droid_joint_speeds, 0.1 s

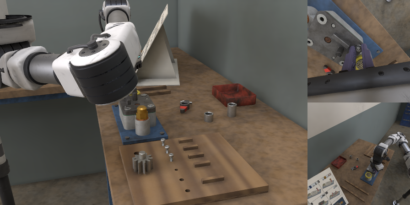R joints 61 94 -70 143 -71 98 -151, 510 50 79, 0 0 -100, -82 57 0, 15. Torso joints 482. Base. Camera 400 -822 383, 21 91 -36, 97 -24 -3

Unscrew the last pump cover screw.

[0.09, 0.25, -0.06, -0.01, 0.10, -0.25, 1.75, 0.87, 0.000, 0.000, 0.000, 0.00]
